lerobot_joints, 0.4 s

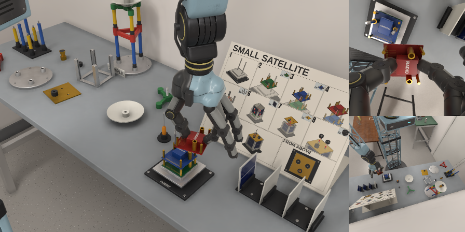R joints 69 59 18 125 79 -15 -50, 352 -374 198, 1 0 -100, 4 -100 0, 32, tips 0 -28 176, 30 95 176, 0 27 178, -30 98 176. Torso joints 857. Base. Camera -328 -623 774, 74 33 -59, 41 -91 0
{"j1.pos": 69.0, "j2.pos": 58.7, "j3.pos": 17.8, "j4.pos": 124.9, "j5.pos": 78.6, "j6.pos": -14.9, "j7.pos": -50.0, "grip.pos": 21, "thumb_x.pos": 0.0, "thumb_y.pos": -28.0, "thumb_z.pos": 175.7, "index_x.pos": 30.3, "index_y.pos": 94.5, "index_z.pos": 175.8, "middle_x.pos": 0.0, "middle_y.pos": 26.9, "middle_z.pos": 178.0, "ring_x.pos": -30.3, "ring_y.pos": 97.7, "ring_z.pos": 175.5, "t1.pos": 857.3, "forward.pos": 0.0, "left.pos": 0.0, "turn_left.pos": 0.0}

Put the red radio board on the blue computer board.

{"j1.pos": 62.6, "j2.pos": 57.0, "j3.pos": 15.0, "j4.pos": 126.9, "j5.pos": 70.2, "j6.pos": -12.4, "j7.pos": -67.8, "grip.pos": 11, "thumb_x.pos": 0.0, "thumb_y.pos": -9.4, "thumb_z.pos": 169.2, "index_x.pos": 30.3, "index_y.pos": 94.6, "index_z.pos": 175.7, "middle_x.pos": 0.0, "middle_y.pos": -2.6, "middle_z.pos": 166.4, "ring_x.pos": -30.3, "ring_y.pos": 97.4, "ring_z.pos": 175.7, "t1.pos": 857.5, "forward.pos": 0.0, "left.pos": 0.0, "turn_left.pos": 0.0}
